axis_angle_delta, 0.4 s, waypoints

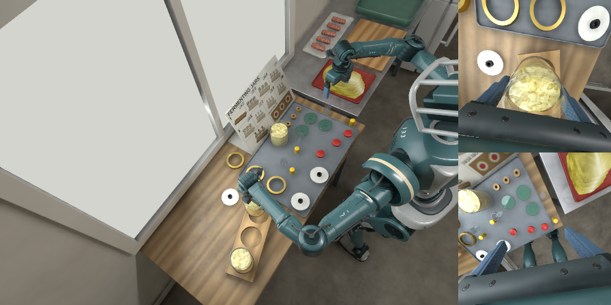R 470 -17 312, 0 0 -100, 0 -100 0, 110. L 365 554 156, 0 -1 -100, -98 -21 0, 91. Base. Camera -50 750 1400, 47 -18 -87, -60 -78 -16

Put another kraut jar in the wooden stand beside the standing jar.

right position: 0.0 -0.1 0.0; rotation: 0.28 -0.96 0.03 0.1
left position: -5.9 7.2 -0.2; rotation: 0.81 0.33 0.48 0.2; gripper: 8.2
base: 0.0 0.0 0.0
